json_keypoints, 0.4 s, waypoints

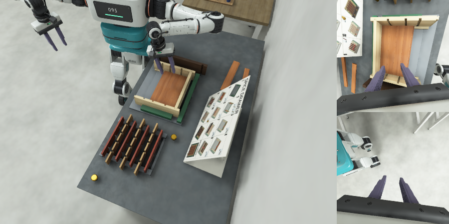R 328 -272 199, 0 0 -100, 87 -50 0, 47. L 319 337 140, 0 25 -97, 11 -96 -25, 55. Base. Camera 1073 516 1021, -49 -11 -86, -23 97 0
{"right": {"points": [327.9, -272.0, 318.6, 298.6, -255.0, 198.6, 357.1, -288.6, 198.5]}, "left": {"points": [318.1, 306.4, 256.5, 322.6, 300.2, 130.9, 314.4, 372.8, 149.7]}, "base": [0.0, 0.0, 0.000]}

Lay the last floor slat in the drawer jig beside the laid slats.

{"right": {"points": [327.7, -272.3, 318.6, 298.5, -255.3, 198.6, 356.9, -288.9, 198.6]}, "left": {"points": [296.1, 371.8, 255.6, 309.2, 368.7, 130.6, 270.4, 431.0, 147.7]}}
